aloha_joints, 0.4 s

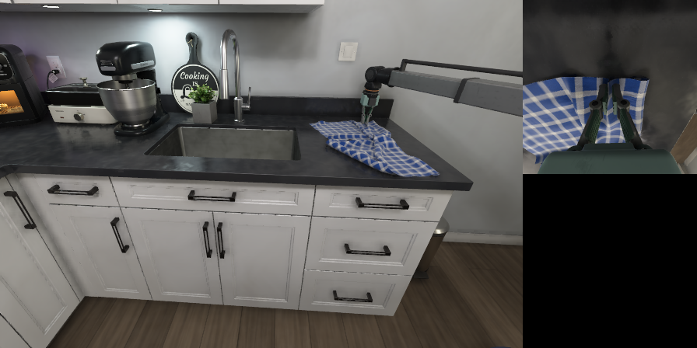R joints -29 91 265 265 -1 -89 29, 923 479 931, 4 0 -100, 0 -100 0, 7. Torso joints 656. Base. Camera -341 946 1314, 87 5 -50, 6 -100 1
[-0.507, 1.582, 0.265, 0.265, -0.022, -1.553, 0.504, 0.07, 0.656, 0.000, 0.000, 0.000]

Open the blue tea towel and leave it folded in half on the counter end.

[-0.508, 1.578, 0.265, 0.265, -0.017, -1.544, 0.504, 0.02, 0.656, 0.000, 0.000, 0.000]
